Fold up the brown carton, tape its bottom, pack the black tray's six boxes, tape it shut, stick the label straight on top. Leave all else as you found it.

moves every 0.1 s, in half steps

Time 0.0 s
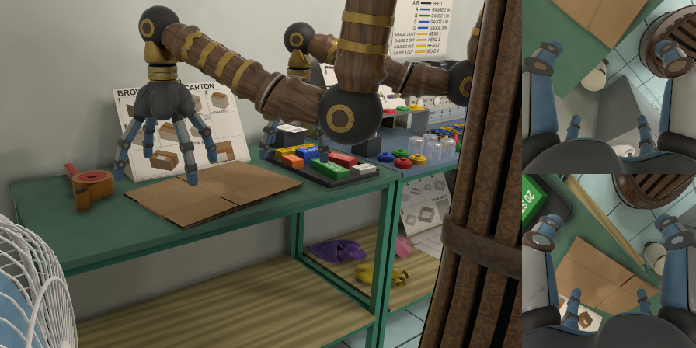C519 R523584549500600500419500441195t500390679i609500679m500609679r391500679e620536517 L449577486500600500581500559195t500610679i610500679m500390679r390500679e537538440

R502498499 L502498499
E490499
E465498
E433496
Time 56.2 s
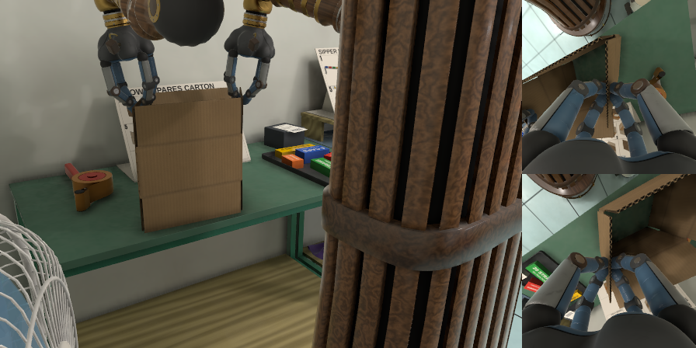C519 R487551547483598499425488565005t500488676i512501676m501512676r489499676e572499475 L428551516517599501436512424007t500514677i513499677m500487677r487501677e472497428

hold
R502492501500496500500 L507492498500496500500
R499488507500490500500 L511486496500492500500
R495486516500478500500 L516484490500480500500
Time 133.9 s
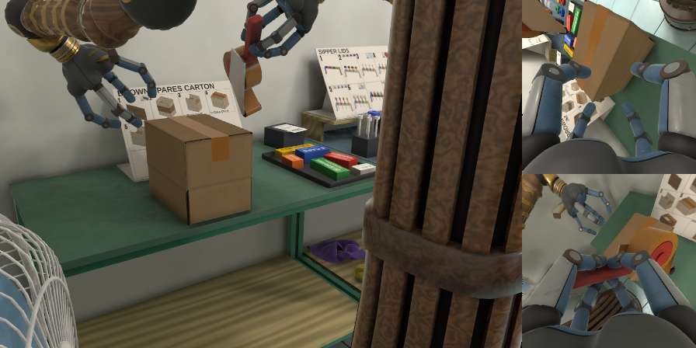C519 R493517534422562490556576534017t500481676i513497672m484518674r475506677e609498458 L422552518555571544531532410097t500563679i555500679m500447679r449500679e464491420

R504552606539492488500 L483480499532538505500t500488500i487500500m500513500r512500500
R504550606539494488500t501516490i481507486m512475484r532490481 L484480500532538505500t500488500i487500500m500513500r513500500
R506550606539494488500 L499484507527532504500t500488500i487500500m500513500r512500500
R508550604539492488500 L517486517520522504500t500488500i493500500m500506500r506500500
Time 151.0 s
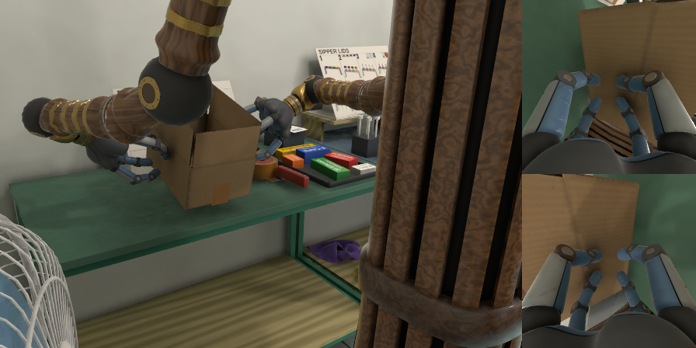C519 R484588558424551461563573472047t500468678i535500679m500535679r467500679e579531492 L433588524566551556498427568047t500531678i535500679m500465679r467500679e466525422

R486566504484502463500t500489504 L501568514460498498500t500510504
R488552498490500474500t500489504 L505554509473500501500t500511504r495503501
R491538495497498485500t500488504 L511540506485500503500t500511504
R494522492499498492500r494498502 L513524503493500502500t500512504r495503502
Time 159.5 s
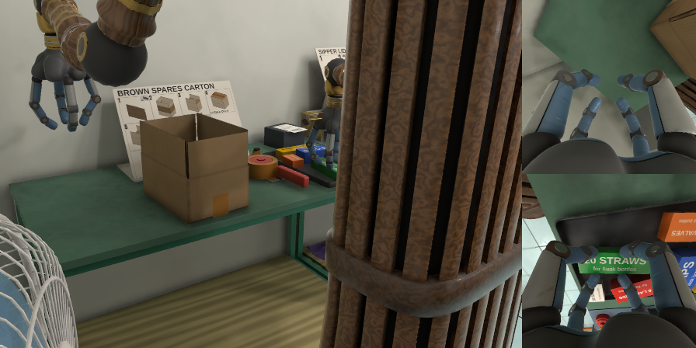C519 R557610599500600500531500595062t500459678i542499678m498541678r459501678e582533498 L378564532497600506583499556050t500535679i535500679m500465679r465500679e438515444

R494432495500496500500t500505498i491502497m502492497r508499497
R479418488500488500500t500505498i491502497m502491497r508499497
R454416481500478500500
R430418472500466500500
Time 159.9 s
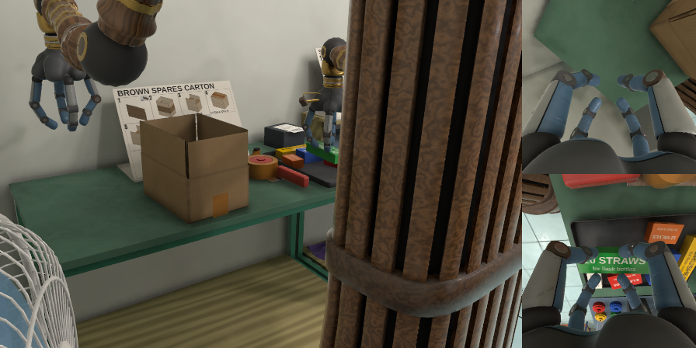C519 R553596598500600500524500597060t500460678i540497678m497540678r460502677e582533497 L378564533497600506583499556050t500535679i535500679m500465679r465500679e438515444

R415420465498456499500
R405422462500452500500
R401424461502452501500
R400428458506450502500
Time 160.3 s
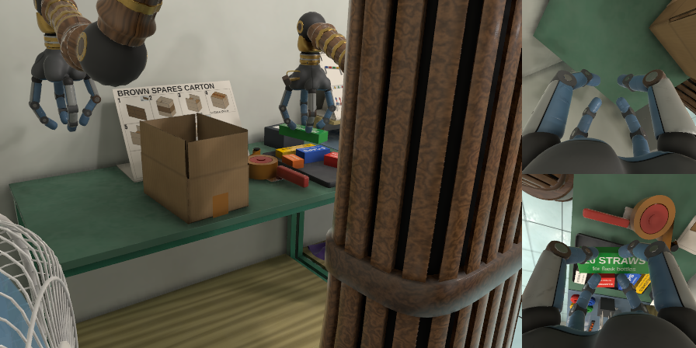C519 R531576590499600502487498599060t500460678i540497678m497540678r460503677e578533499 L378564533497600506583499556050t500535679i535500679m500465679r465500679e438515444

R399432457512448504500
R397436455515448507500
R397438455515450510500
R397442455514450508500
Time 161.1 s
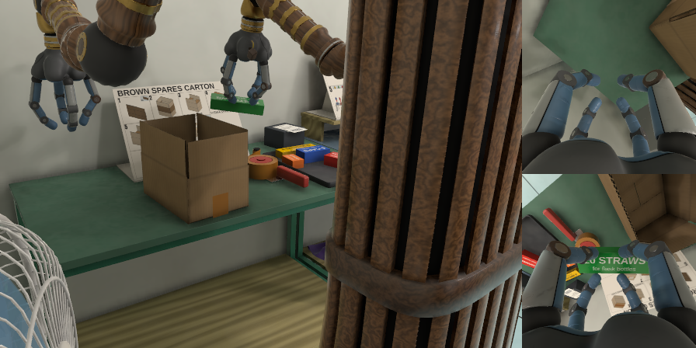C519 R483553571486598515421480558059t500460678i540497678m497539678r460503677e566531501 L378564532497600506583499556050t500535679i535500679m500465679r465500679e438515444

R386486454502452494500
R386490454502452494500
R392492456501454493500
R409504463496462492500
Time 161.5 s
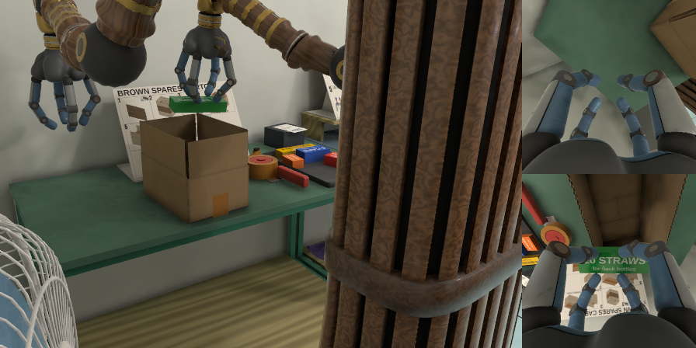C519 R460551562487598512406484529059t500460678i540497678m497539678r460503677e549526507 L378564532497600506583499556050t500535679i535500679m500465679r465500679e439515444

R435526476492472488500
R464550487489484486500
R487574497487494487500e470484509
R502592501489500491500
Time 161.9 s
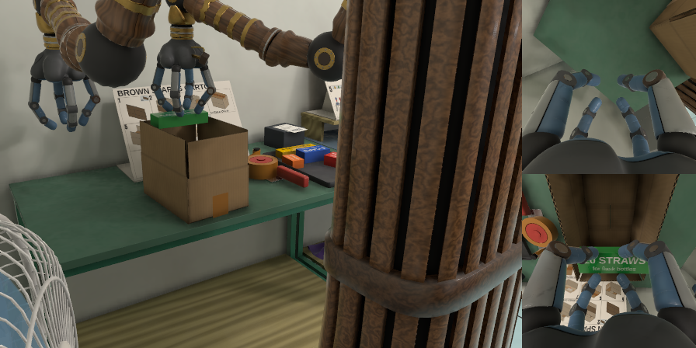C519 R447560557497600504401496512059t500460678i540497678m497539678r461503677e539521511 L377565532497600506583499556050t500535679i535500679m500465679r465500679e439515444

R506602499495500496500
R507608501
R507610501
R506608502
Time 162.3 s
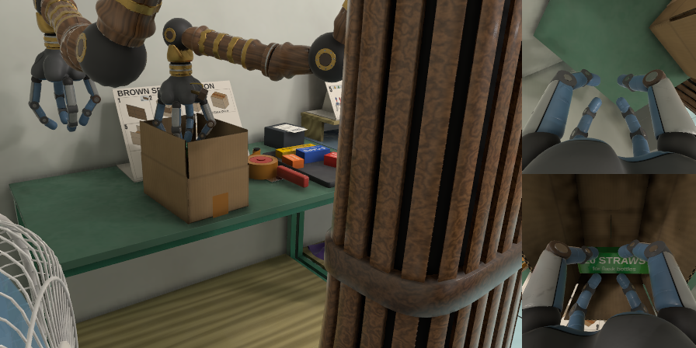C519 R447586557501600500401501511059t500460678i540497678m497539678r461503677e540521510 L378564532497600506583499556050t500535679i535500679m500465679r465500679e439515443

R506606502
R506594499
R506574499
R504550501
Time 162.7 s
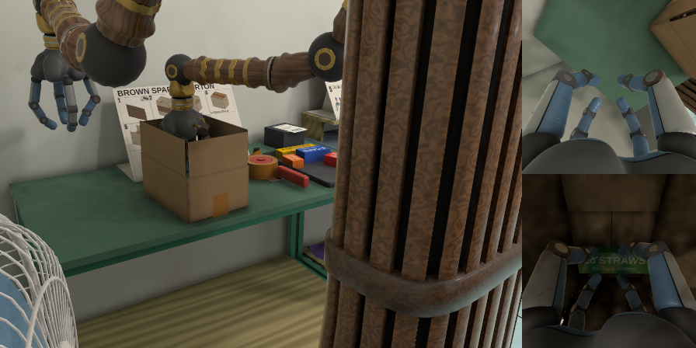C519 R447607557501600500401501511059t500460678i540497678m497539677r461503677e539521511 L378565532497600506583499556050t500535679i535500679m500465679r465500679e439515444

R504526501
R506510499
hold
hold
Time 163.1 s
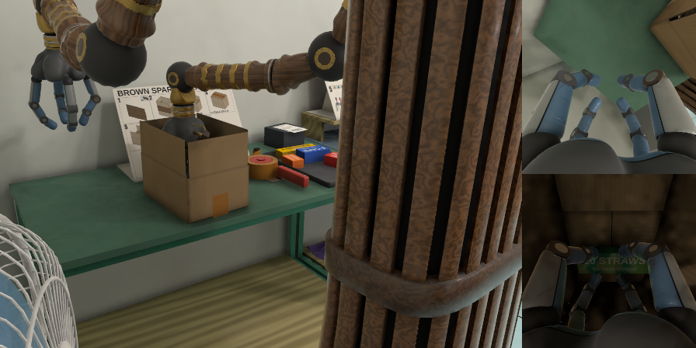C519 R447610557500600500401500511059t500461677i540497678m497539677r461503677e539521511 L378564532497600506583499556050t500535679i535500679m500465679r465500679e439515444

hold
R503498500
hold
hold
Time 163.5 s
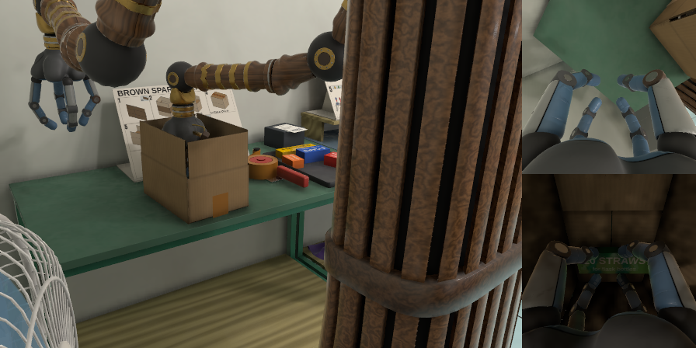C519 R447610557500600500401500512059t500461677i540497678m497539677r461503677e539521511 L378565532497600506583499556050t500535679i535500679m500465679r465500679e439515444

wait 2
Rt500500499i497503499m503498499r503497499
Rt500489501i510503501m503510501r490497501
Rt500478501i521503501m503522501r478497501
Rt500477502i524503502m502525502r475498502
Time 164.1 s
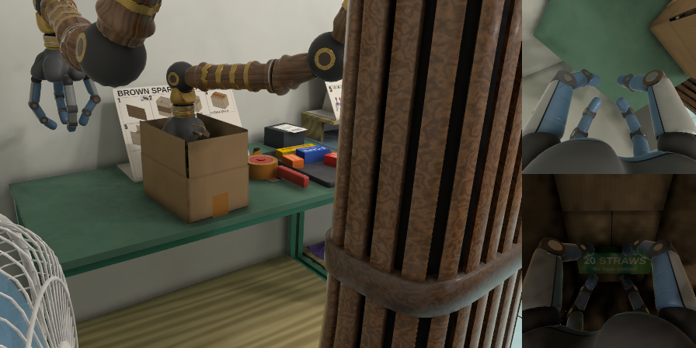C519 R447610557500600500401500512086t500446678i552499679m500552679r448500678e540521511 L378564532497600506583499556050t500535679i535500679m500465679r465500679e439515444

Ri517501501m501517501r482499501
Rr492500500
hold
hold
R503490500
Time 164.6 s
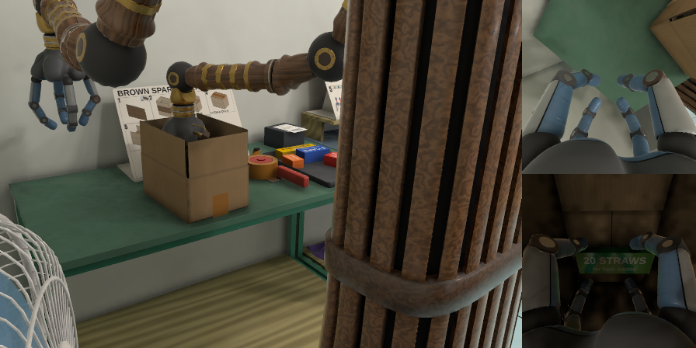C519 R447610557500600500401500512107t500436679i563500679m500563679r436500679e540521511 L378564532497600506583499556050t500535679i535500679m500465679r465500679e439515444

R504476501
R504444501
R503412500
R504390498
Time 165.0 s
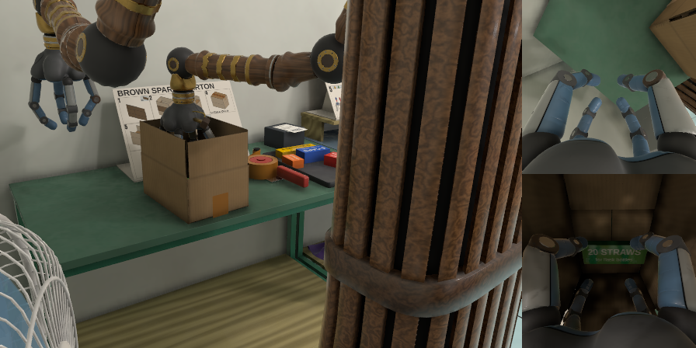C519 R447598557499600501401499512108t500436679i564500679m500563679r436500679e541522510 L378564532497600506583499556050t500535679i535500679m500465679r465500679e439515444

R504380498
R504374501
R506374502498502499500
R526396513502508501500
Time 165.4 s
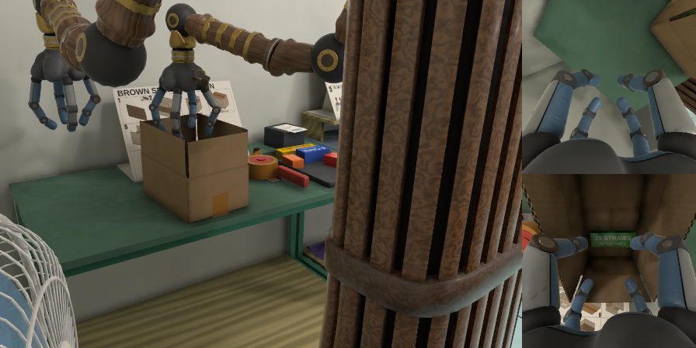C519 R447571557498600501401498512108t500436679i564500679m500563679r436500679e541522511 L378564532497600506583499556050t500535679i535500679m500465679r465500679e439515444

R553424527503516505500
R583454541505526507500
R607480553505534509500
R617500559504538508500
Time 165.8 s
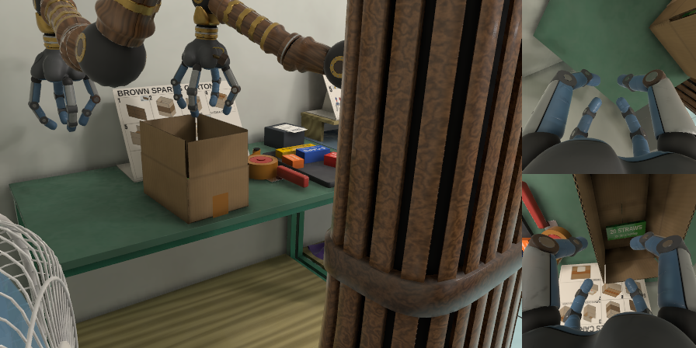C519 R463560566493600506405491530108t500436679i564500679m500563679r436500679e551526509 L378564532497600506583499556050t500535679i535500679m500465679r465500679e439515444

R619508563500538503500
R617516561498538499500
R615528562495540496500
R613536561494540495500
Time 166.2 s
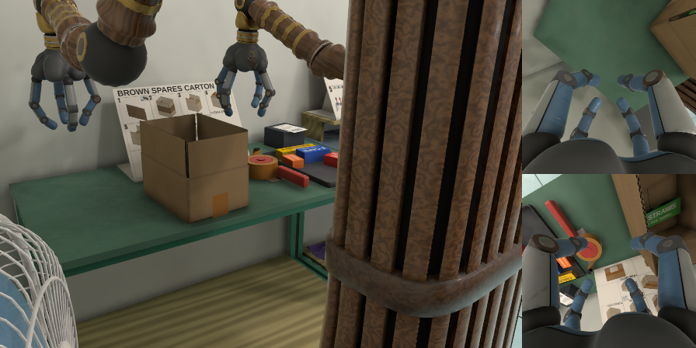C519 R489563579493600506418491557108t500436679i564500679m500563679r436500679e563530506 L378564532497600506583499556050t500535679i535500679m500465679r465500679e439515444

R610540558494538495500
R611542556495538496500
R611542556495538496500
R610542558495538496500
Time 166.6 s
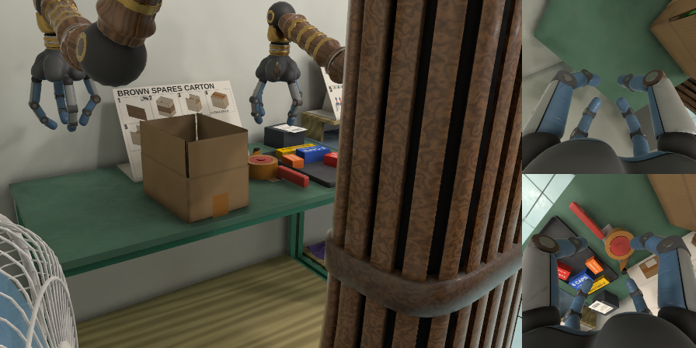C519 R511572591497600503436496576108t500436679i564500679m500563679r436500679e570531506 L378564532497600506583499556050t500535679i535500679m500465679r465500679e439515444

R608544557497538495500
R610546555498536496500
R608546557498534499500
R608544557500532500500
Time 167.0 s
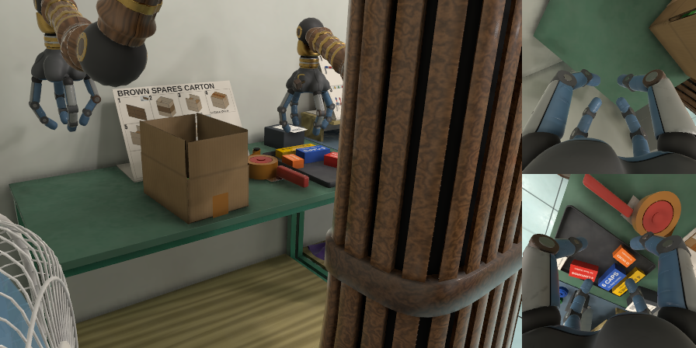C519 R538583605499600499463500593108t500436679i564500679m500563679r436500679e573531509 L378564532497600506583499556050t500535679i535500679m500465679r465500679e439515444

R607544555501532498500
R604544553501530498500
R598542551503528500500
R578532540504522498500
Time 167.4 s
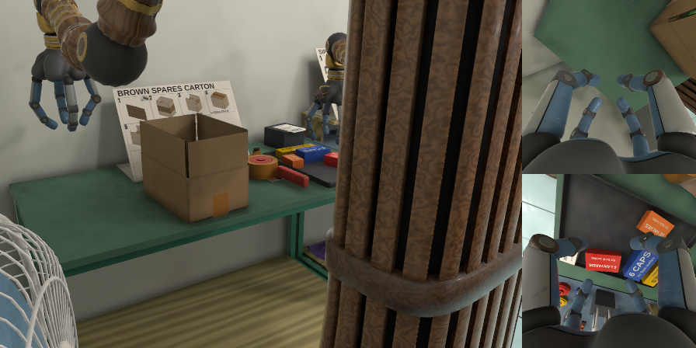C519 R561594618499600499486501599108t500436679i564500679m500563679r436500679e574530515 L378564533497600506583499556050t500535679i535500679m500465679r465500679e439515444

R551520526503516497500
R526508513
R507500503503502500500
hold
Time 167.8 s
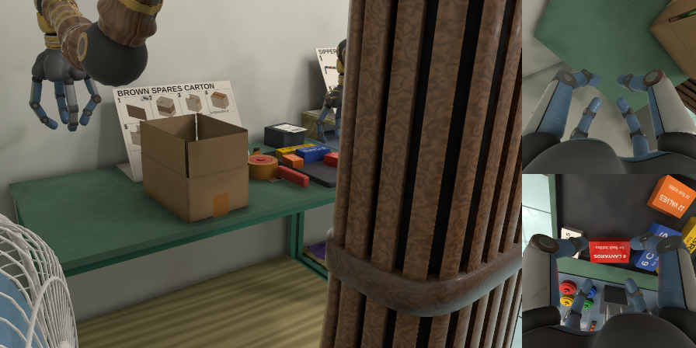C519 R569597622500600500493500600108t500436679i564500679m500563679r436500679e575529517 L378564533497600506583499556050t500535679i535500679m500465679r465500679e439515444

hold
hold
hold
hold
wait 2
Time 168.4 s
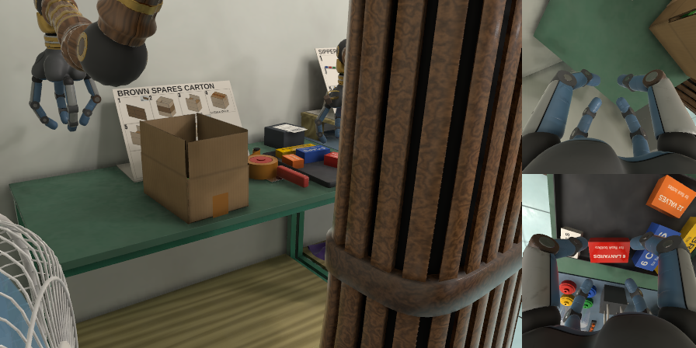C519 R568597622500600500493500600108t500436679i564500679m500563679r436500679e575529517 L378564533497600506583499556050t500535679i535500679m500465679r465500679e439515444

R500508500
R500520500
R500534497
R500546497
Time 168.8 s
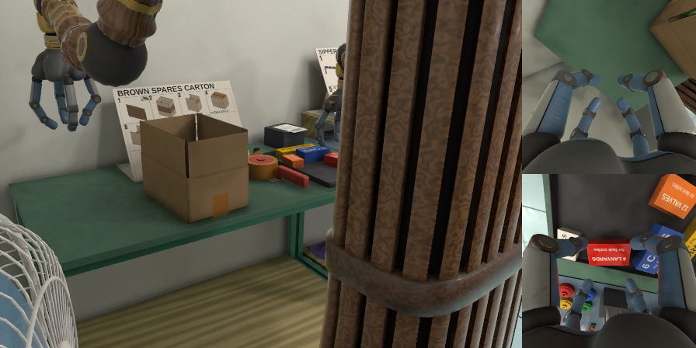C519 R568602622500600500493500600108t500436679i564500679m500563679r436500679e575529517 L378564533497600506583499556050t500535679i535500679m500465679r465500679e439515444

R501546498
R501540498
R500530497
R500518497
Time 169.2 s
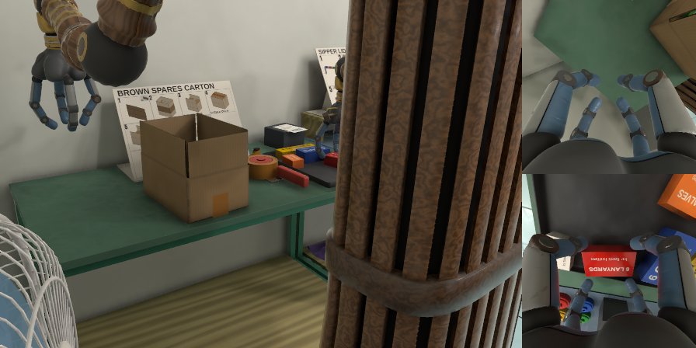C519 R568611622500600500493500600108t500436679i564500679m500563679r436500679e574529518 L378564533497600506583499556050t500535679i535500679m500465679r465500679e439515444

hold
R501500498
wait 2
Rt500503500i497500500m500497500r503500501
Rt500505500i494500500m500495500r505500501
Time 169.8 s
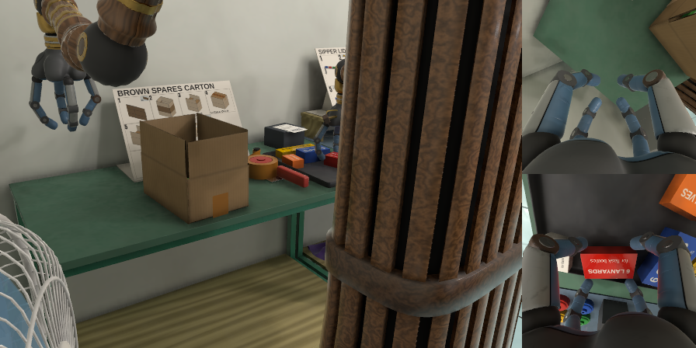C519 R568612622500600500493500600107t500436679i563500679m500563679r436500679e575529518 L378564533497600506583499556050t500535679i535500679m500465679r465500679e439515444

Rt500505500m500495500
Rt500506500i494500500m500494500r506500500
Rt500506500i494500500m500494500r506500500
Rt500506500i494500500m500494500r506500500
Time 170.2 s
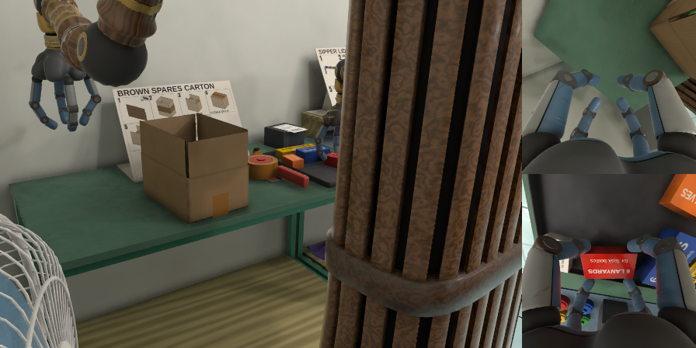C519 R568612622500600500493500600093t500444679i556500679m500557679r443500679e575529518 L378564533497600506583499556050t500535679i535500679m500465679r465500679e439515444

Rt500506500i494500500m500494500r506500500
Rt500506500i494500500m500494500r506500500
Rt500501499i499500499m500499499r506500499
Rt500503498i495500498m500495498r505499498
Rt500506498i490501497m500490497r509499497
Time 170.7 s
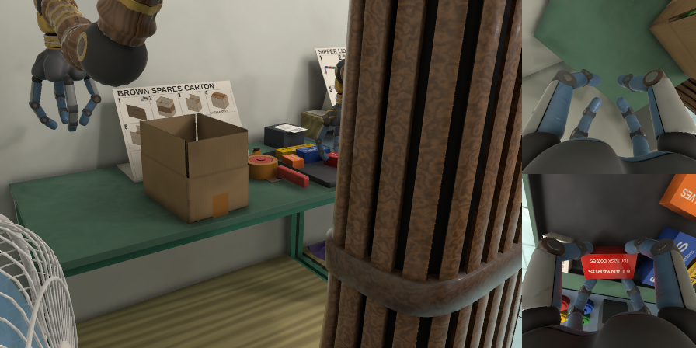C519 R568612622500600500493500600085t500448679i553499679m500553679r448501679e575529518 L378564533497600506583499556050t500535679i535500679m500465679r465500679e439515444

Rt500509498i486501496m500487497r513499496
Rm501488497
R500496497r512498497
R500484497i490504498m504491498r511496497
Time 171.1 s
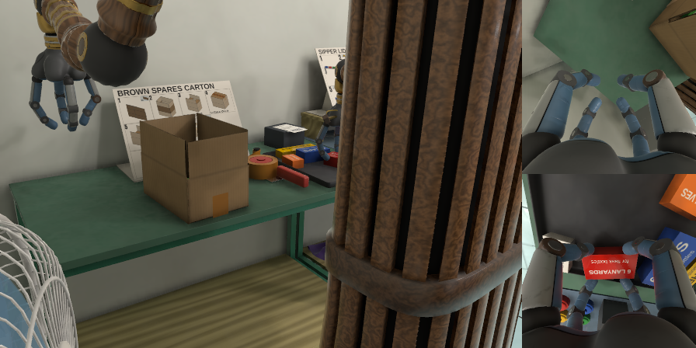C519 R568612622500600500493500600079t500450678i549498678m498549678r450503678e575529518 L378564533497600506583499556050t500535679i535500679m500465679r465500679e439515444

R500468497r511495497
R497446495498502499500i490505498m505491498
R489428488498506499500
R467422474500514500500
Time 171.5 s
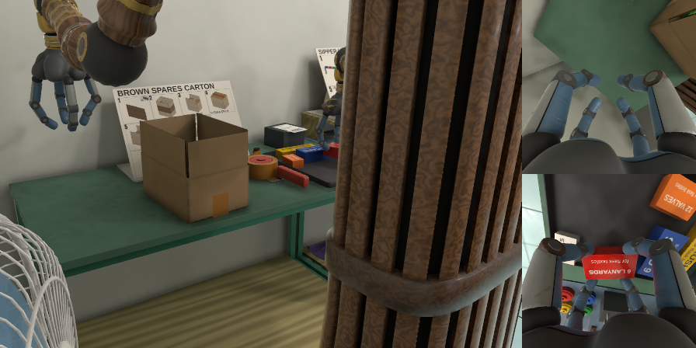C519 R567601621500600500495500600079t500450678i549498678m498549678r450502678e575529516 L378564533497600506583499556050t500535679i535500679m500465679r465500679e439515444

R448426456500524500500i490505497r511494497
R430434441498534499500
R416438432497538500500
R410440427499540502500t500507498i490506497m506491497r511493497
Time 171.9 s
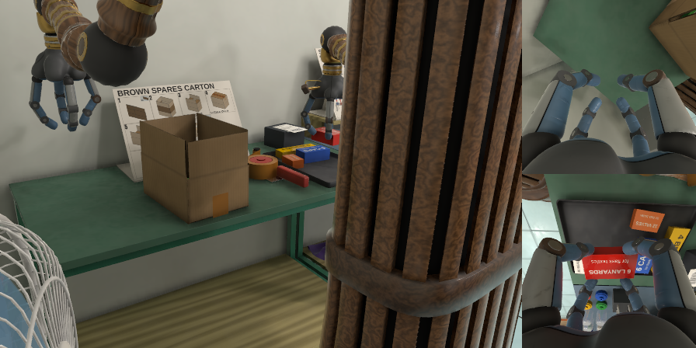C519 R552586609501600501519499598079t500450678i549498678m498549678r450502678e575531508 L378564532497600506583499556050t500535679i535500679m500465679r465500679e438515444

R411440426499542502500
R411442426497542503500
R411444426499542507500
R409448424502542510500i490507497m507491498r511492497
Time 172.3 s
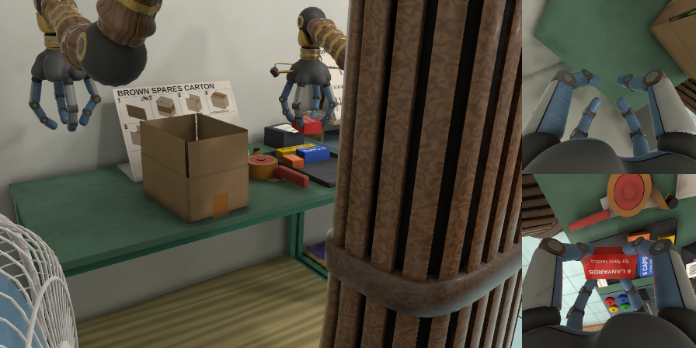C519 R534575595499600502546499589079t500450678i549498678m498549678r450502678e576532501 L378564532497600506583499556050t500535679i535500679m500465679r465500679e438515444

R409450421503542513500
R409452421505544517500
R408452423506544515500
R408452423506544515500i490508497m508491497
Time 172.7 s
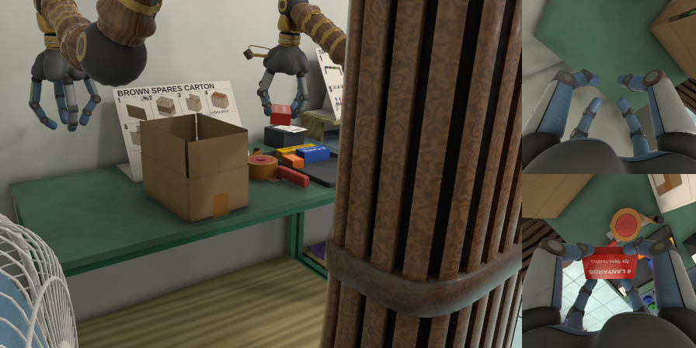C519 R514564579491599508573501569079t500450678i549498678m498549678r450501678e579533495 L378564532497600506583499556050t500535679i535500679m500465679r465500679e438515444

R408454423503544515500
R408464420500544513500
R405472421497544513500
R404478422493544512500
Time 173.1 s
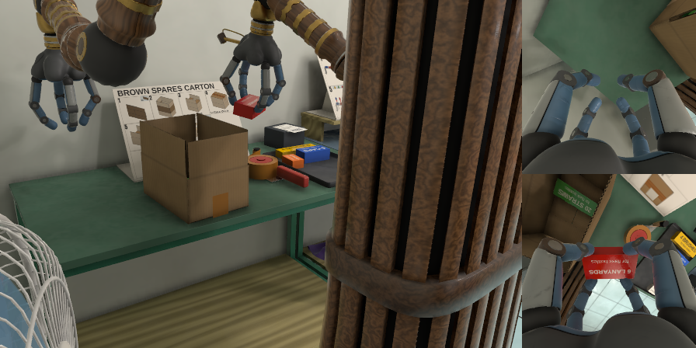C519 R490554560485598515593509536079t500450678i549499678m498549678r450501678e575533494 L378564532497600506583499556050t500535679i535500679m500465679r465500679e438515444

R405484421490544510500
R405490421490544510500
R409494424490542510500
R427512438487534503500
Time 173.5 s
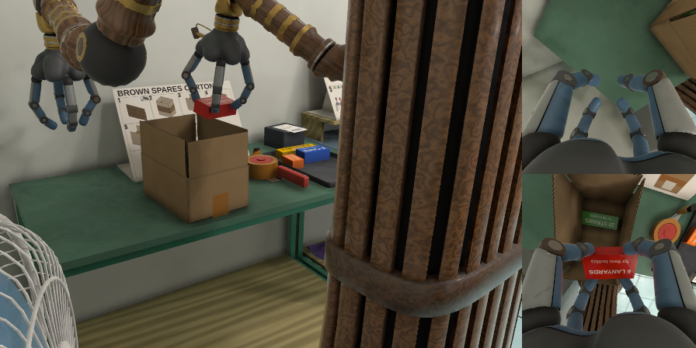C519 R470552544484598514599516505079t500450678i549499678m498549678r450501678e565531496 L378564532497600506583499556050t500535679i535500679m500465679r465500679e438515444

R447534457487524497500e456490500
R472564477486512492500
R491588492487504487500
R502600501489500486500
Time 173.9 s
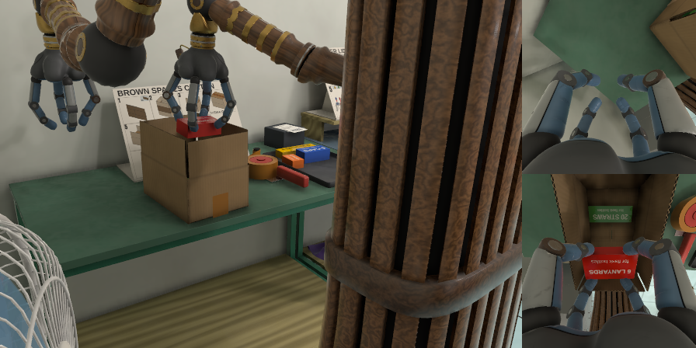C519 R460566536493600506599508488079t500450678i549499678m498549678r450501678e557530496 L378564532497600506583499556050t500535679i535500679m500465679r465500679e439515444

R503604503492500488500
R504608501493500492500
R507610501495500496500
R506606502
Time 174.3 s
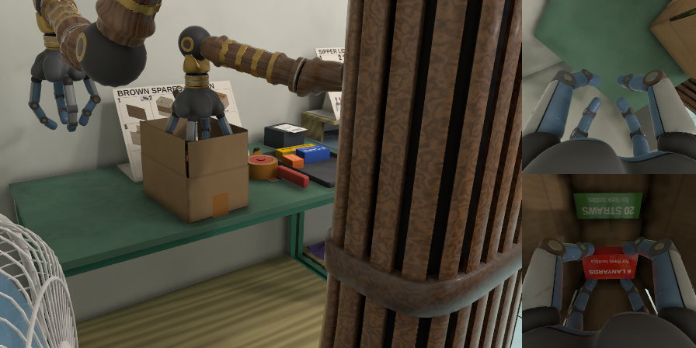C519 R460590536501600500599499487079t500450678i549499678m498549678r450501678e556529497 L378564532497600506583499556050t500535679i535500679m500465679r465500679e439515444

R506600502
R506584502
R506562502
R506536502
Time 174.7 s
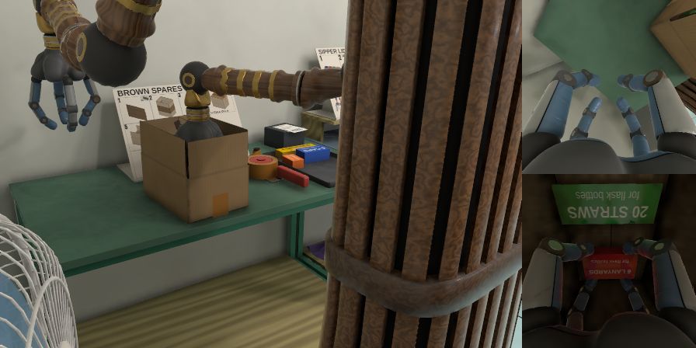C519 R460608536501600499599499487079t500450678i549499678m498549678r450501678e556529497 L378564532497600506583499556050t500535679i535500679m500465679r465500679e439515444

R506518502
hold
hold
Rt499505498i493504498m504493498r508496498
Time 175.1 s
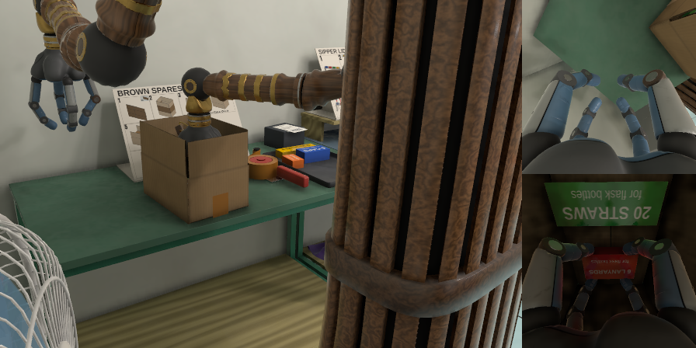C519 R460612536500600500599500487079t500450678i549499678m498549678r450501678e557529497 L378564532497600506583499556050t500535679i535500679m500465679r465500679e439515444

R503500500t500502499i498502499m502498499r503498499
Rt500499500i501500500m500501500r499500500
Rt500499500m500501500
Rt500498500i502501500m501502500r498499500
Rt500497500i503501500m501503500r498499500
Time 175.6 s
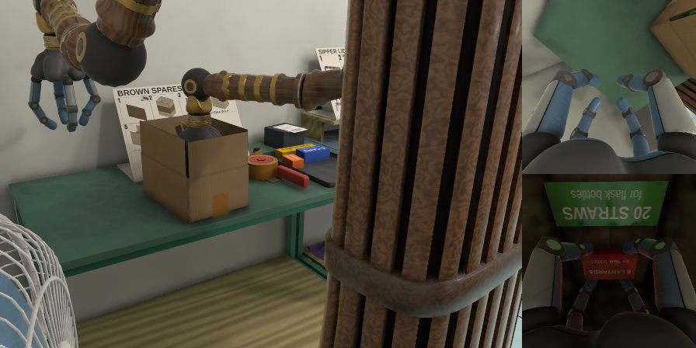C519 R460612536500600500599500487083t500448678i551498678m497551678r447503679e557529497 L378564532497600506583499556050t500535679i535500679m500465679r465500679e439515444

Rt500494500i508502500m502506500r494498500
Rt500490500i512502500m502511500r490498500
Rt500493500i509502500m502509500r492498500
Rm501505500r496499500
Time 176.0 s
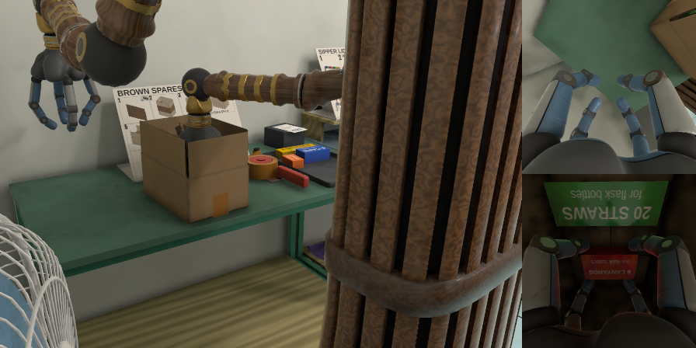C519 R460612536500600500599500487102t500439678i561500678m499561678r439500679e557529497 L378564532497600506583499556050t500535679i535500679m500465679r465500679e439515444

R503496500
R503482500m501500501
R503464500
R503434500
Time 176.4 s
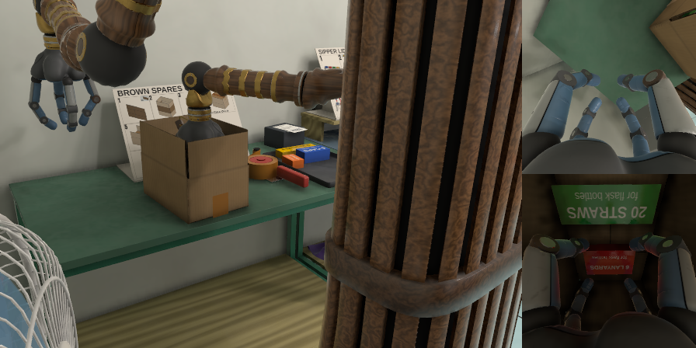C519 R460608536500600500599500487102t500439678i561500678m500561679r439500679e557530497 L378564532497600506583499556050t500535679i535500679m500465679r465500679e439515444

R503406500
R501386498502500501500
R501378498503498503500i500500501
R502376501505498507500
